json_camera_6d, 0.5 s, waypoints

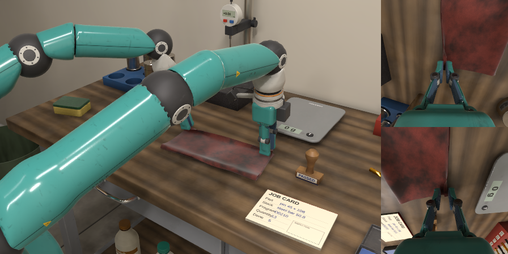R 187 46 958, 10 82 57, 55 -52 66, 18. L -11 -12 1069, 29 80 53, -51 59 -62, 6. Camera 1437, -3 -87 -49
{"right": {"position": [0.187, 0.046, 0.958], "rotation": [-0.833, -0.245, 0.497, 0.546, -0.519, 0.658], "gripper": 0.018}, "left": {"position": [-0.011, -0.012, 1.069], "rotation": [0.808, 0.089, -0.583, -0.513, 0.595, -0.619], "gripper": 0.006}}

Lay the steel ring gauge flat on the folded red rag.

{"right": {"position": [0.108, 0.019, 0.945], "rotation": [-0.669, -0.387, 0.635, 0.740, -0.432, 0.516], "gripper": 0.092}, "left": {"position": [-0.079, -0.057, 1.059], "rotation": [0.807, 0.089, -0.584, -0.513, 0.596, -0.618], "gripper": 0.030}}
